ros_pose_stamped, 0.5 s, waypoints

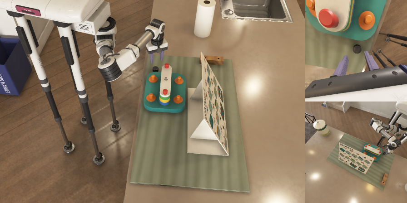R 528 37 100, 0 0 -100, -77 -64 0, 49. Base. Camera 907 -1192 1226, -20 62 -76, 95 32 1
pose: {position: {x: 0.5281, y: 0.0366, z: 0.1002}, orientation: {x: 0.906, y: -0.424, z: 0.002, w: 0.001}}
gripper: {position: 0.0488}
base: {forward: 0.0000, left: 0.0000, turn_left: 0.000}

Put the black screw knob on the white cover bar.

pose: {position: {x: 0.5229, y: 0.0381, z: 0.0562}, orientation: {x: 0.906, y: -0.424, z: 0.002, w: 0.001}}
gripper: {position: 0.0528}
base: {forward: 0.0000, left: -0.0001, turn_left: 0.000}
